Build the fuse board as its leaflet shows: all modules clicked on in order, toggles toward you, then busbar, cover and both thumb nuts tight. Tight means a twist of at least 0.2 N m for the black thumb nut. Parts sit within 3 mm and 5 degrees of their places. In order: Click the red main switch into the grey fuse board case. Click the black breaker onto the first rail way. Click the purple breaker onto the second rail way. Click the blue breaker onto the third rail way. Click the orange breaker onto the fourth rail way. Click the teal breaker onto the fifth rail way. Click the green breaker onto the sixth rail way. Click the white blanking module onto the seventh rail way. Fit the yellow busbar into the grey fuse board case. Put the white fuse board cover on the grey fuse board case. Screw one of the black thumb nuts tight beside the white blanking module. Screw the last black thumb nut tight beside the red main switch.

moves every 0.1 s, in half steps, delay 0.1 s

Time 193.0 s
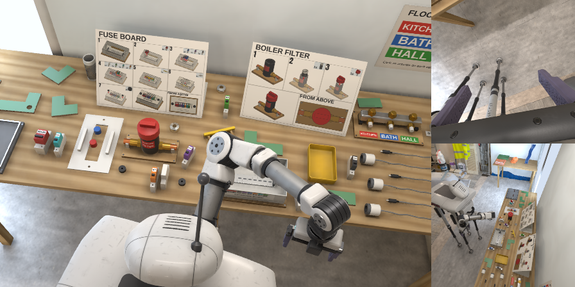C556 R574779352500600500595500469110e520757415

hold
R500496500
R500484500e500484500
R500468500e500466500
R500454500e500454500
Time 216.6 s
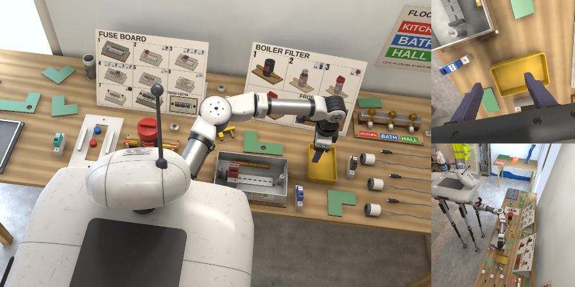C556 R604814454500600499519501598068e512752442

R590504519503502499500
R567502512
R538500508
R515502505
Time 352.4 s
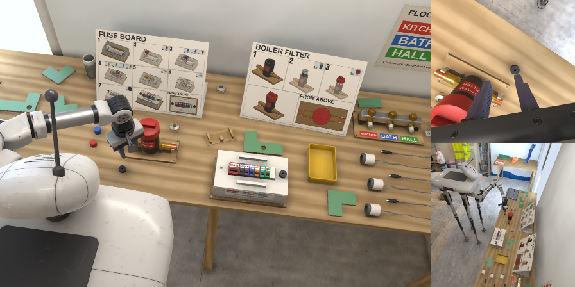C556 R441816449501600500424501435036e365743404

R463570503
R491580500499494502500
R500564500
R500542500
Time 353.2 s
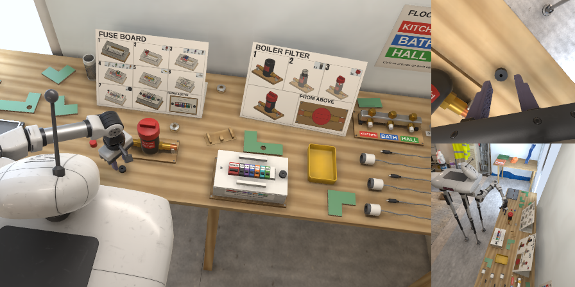C556 R433836449500600500437500423036e361753401

hold
hold
R500516504
R501534507
R501546507
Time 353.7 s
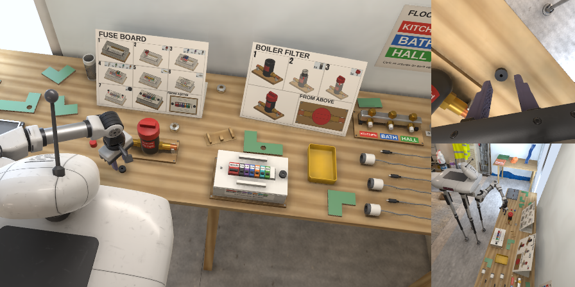C556 R433837449500600500437500423036e361753401

R502546505
R501542503
R500534500503500499463
R500522500
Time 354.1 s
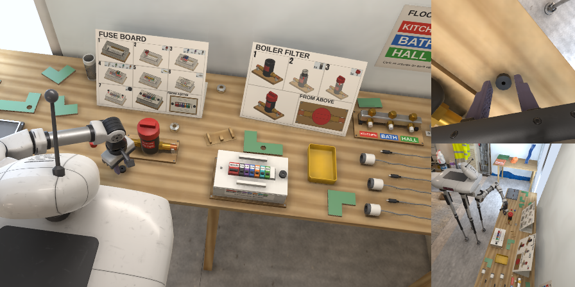C556 R433846451500600500436500423036e362758404

R500510500
R500502500
hold
hold
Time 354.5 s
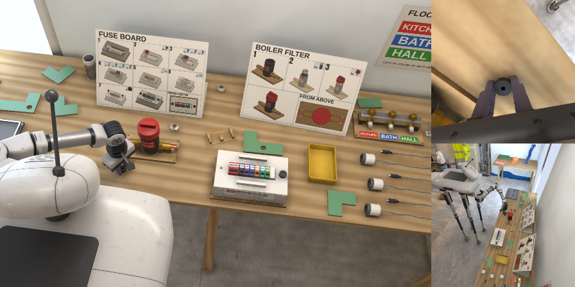C556 R433849451501600501436501423025e362760404

hold
hold
R500478500
R500452500
R498424499
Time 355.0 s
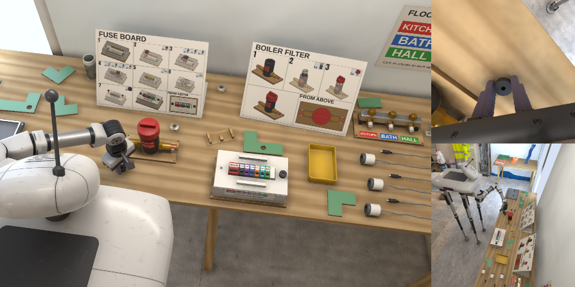C556 R433846451501600501436501423025e361759403

R501408498
R507400499497498501500
R519404497497496501500e507456494
R550428496500494500500
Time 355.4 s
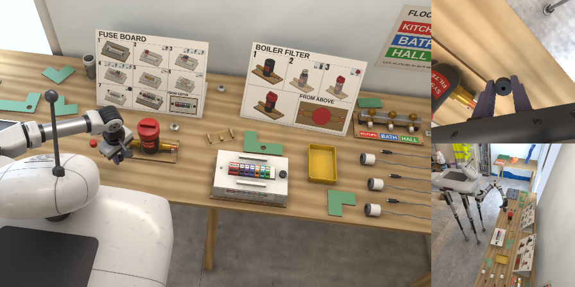C556 R434827450500600501437500422025e361749400

R582458493500492500500
R602482493500490500500
R605494495500492500500
R606498493500492500500
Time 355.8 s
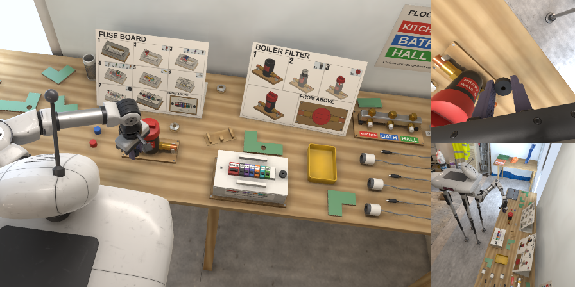C556 R451819449500600501442500418025e369743409

R604498492498492499500
R604498492501492498500
R606500493501492498500
R607500491500492500500e589506562
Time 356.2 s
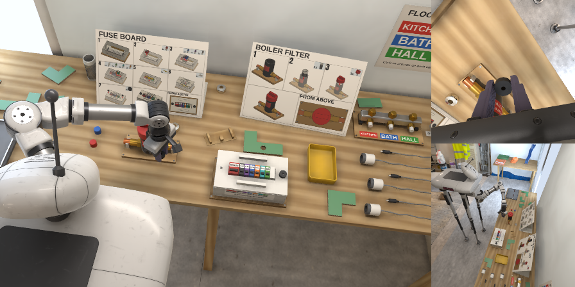C556 R473819447500600501447501415025e385741424

R608498489500492500500e594506555
R608498489501492498500
R608498489501492498500
R607500491500492500500
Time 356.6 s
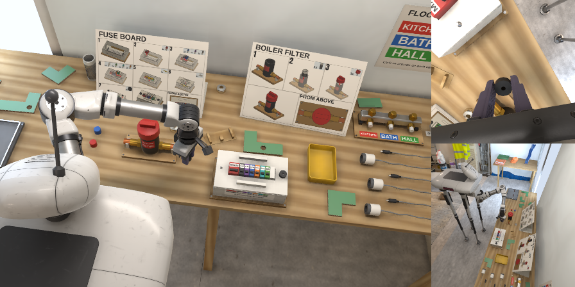C556 R495818445500600500452500412025e405742435

R607500491500494500500
R603500491501494498500
R592504491501494498500
R564514494
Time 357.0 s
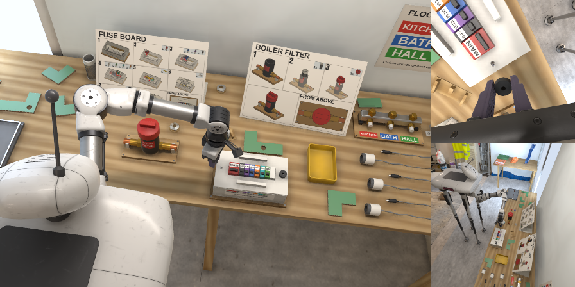C556 R517818443500600500456500410025e426742441

R536522498500498500500
R513516501
R503506499
R498500499501500498500
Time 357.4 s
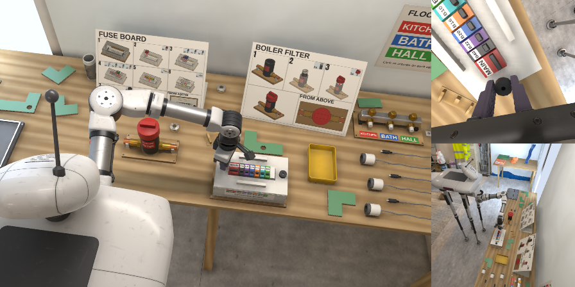C556 R524822443500600500458500409025e436745443

hold
hold
R493510506500496500500
R486518511500492500500
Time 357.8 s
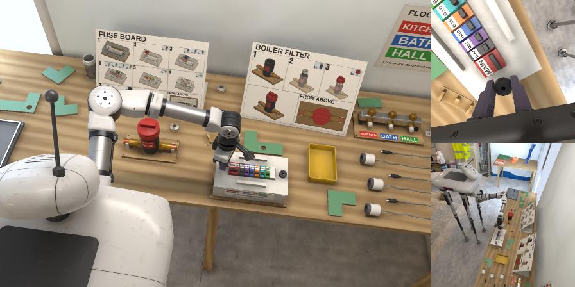C556 R524822443500600501458501409025e435745443

R487522510
R493520506
R497520501
R500518500
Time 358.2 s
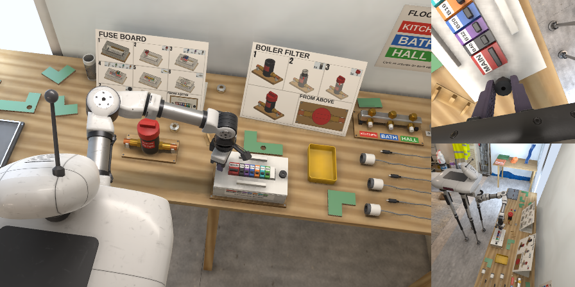C556 R521826444500600500461501408025e433746443

R500516500
R500514500500498500500
hold
R500504500500500500500
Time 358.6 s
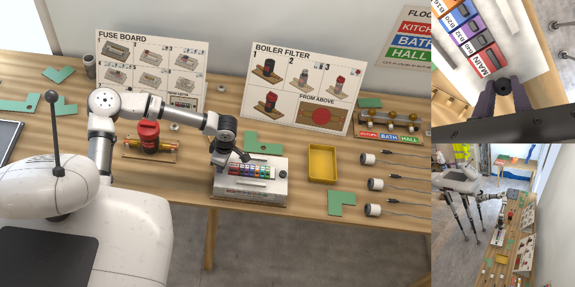C556 R521829444500600500462500408025e434748443

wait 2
R500504500500548500500
R500504500500598500500
R500504500500622500500
R498504499500624500500
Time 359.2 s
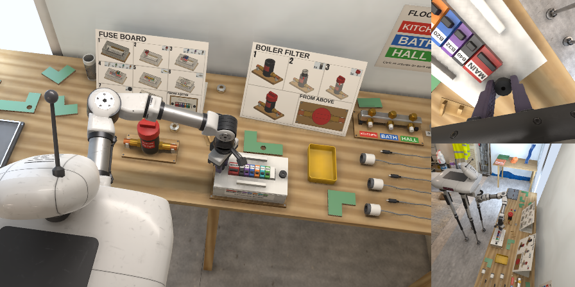C556 R521829444500600500434500425025e433749444

R500506500500624500500
R499506502500624500500
R499506502500624500500
R499506502500624500500
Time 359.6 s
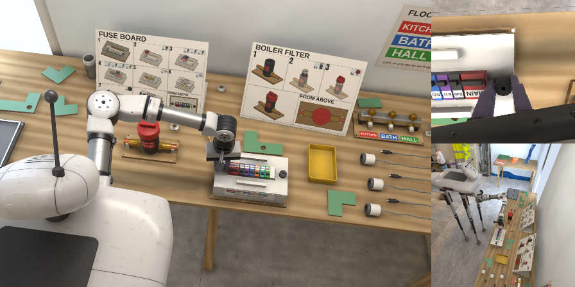C556 R521829444500600500400500503025e432753444

R499506502500624500500
R499506502500624500500e494524504
R499506502500624500500
R499506502500624500500
